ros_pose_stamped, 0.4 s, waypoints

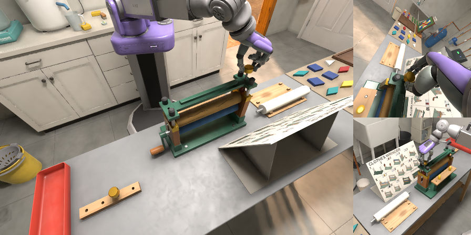R 522 473 272, 1 0 -100, -11 99 0, 25, tips 15 26 122, 24 67 123, 7 67 123, -8 29 64, -17 31 56. Base. Camera 991 240 586, -65 -4 -76, 2 100 -7
pose: {position: {x: 0.5225, y: 0.4729, z: 0.2723}, orientation: {x: -0.054, y: 0.999, z: 0.002, w: 0.004}}
gripper: {position: 0.0253}
thumb: {thumb_x: 0.0147, thumb_y: 0.0264, thumb_z: 0.1219}
index: {index_x: 0.0242, index_y: 0.0666, index_z: 0.1233}
middle: {middle_x: 0.0068, middle_y: 0.0667, middle_z: 0.1230}
ring: {ring_x: -0.0077, ring_y: 0.0290, ring_z: 0.0637}
little: {little_x: -0.0170, little_y: 0.0312, little_z: 0.0563}
base: {forward: 0.0000, left: 0.0000, turn_left: 0.000}

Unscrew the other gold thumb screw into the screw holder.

pose: {position: {x: 0.5223, y: 0.4723, z: 0.2729}, orientation: {x: -0.123, y: 0.992, z: -0.001, w: 0.001}}
gripper: {position: 0.0098}
thumb: {thumb_x: 0.0172, thumb_y: 0.0432, thumb_z: 0.1169}
index: {index_x: 0.0221, index_y: 0.0538, index_z: 0.1204}
middle: {middle_x: 0.0057, middle_y: 0.0576, middle_z: 0.1199}
ring: {ring_x: -0.0079, ring_y: 0.0293, ring_z: 0.0626}
little: {little_x: -0.0162, little_y: 0.0303, little_z: 0.0578}
